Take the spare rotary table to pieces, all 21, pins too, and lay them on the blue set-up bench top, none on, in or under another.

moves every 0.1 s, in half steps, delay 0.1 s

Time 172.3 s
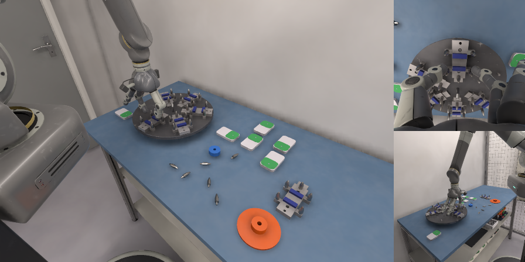C537 R447614430500600500423500564054t500460676i530625657m500538678r470622660e431456386

R498538500t500505500m500495500
R498522498t500505500m500495500
R500512500t500505500m500495500
R500508500t500505500m500495500
R500504500t500505500m500495500
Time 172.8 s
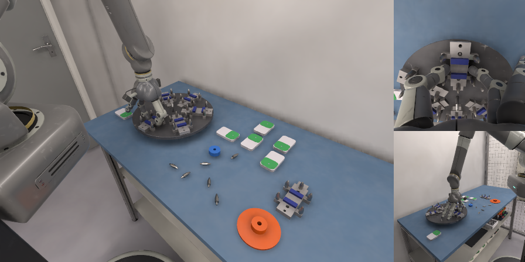C537 R447622430500600500423500564041t500467676i530625657m500531678r470621660e433463391

Rt500499500m500495500
R500504500t500505499i500499501m500492498r500502498
Rt500511497i500495504m500483495r500499501
Rt500517495i500491507m500477492r500495504
R500502500i500492506r500492506
R500498500t500517495i500492506m500477492r500492506
R500492500i500492505r500492506
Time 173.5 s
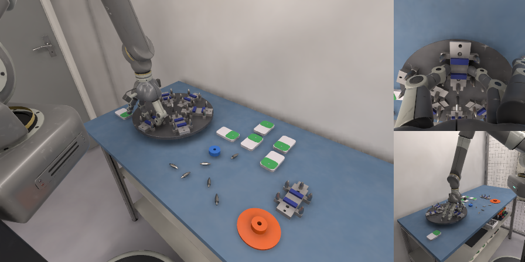C537 R447622430500600500423500564036t500468676i530617663m500528678r470616664e433463391

R500478500i500492505r500492505
R502464498i500492505m500476492r500495503
R508442492i500492505
R517430483i500492505r500496502e488452456
R541438467500502500500t500516495i500491504r500495503e504456452
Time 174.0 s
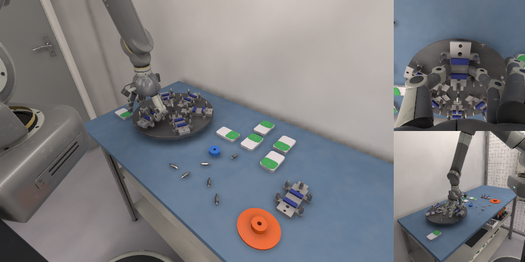C537 R447614430500600500423500564036t500469676i530605671m500528678r470606671e432457386

R564454446
R580474437i500495502r500496502
R582492433500502500500
R580500431
R580498431498502500500r500498501
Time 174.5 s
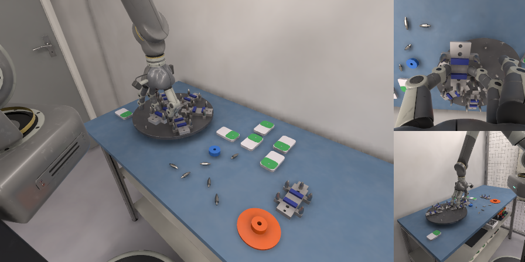C537 R465604415500600501424499565036t500469676i530595676m500528678r470600674e440448373

R582498431
R582498431500502498500
R582498431500502498500
R580498431498502500500
R582498431
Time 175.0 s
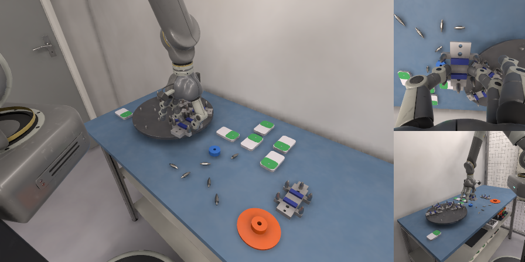C537 R490604394500600500425500566036t500469676i530595676m500528678r470598675e457448360

R582500433500502498500
R582500433500504498500
R580498431
R582498431e539512465
R580502431500502500500e541516467
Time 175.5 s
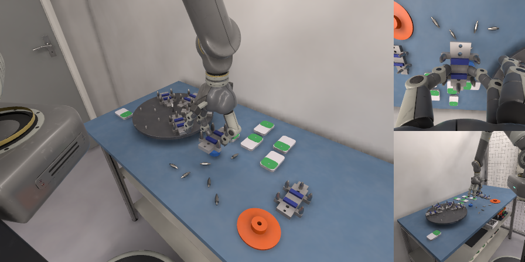C537 R510604376500600500426500567036t500469676i530595676m500528678r470598675e467449351

R574522437e549528470
R566546446500502498500e557542478
R549572460e562556492
R529588477500502498500e560566504
R514588490500502498500e550566510
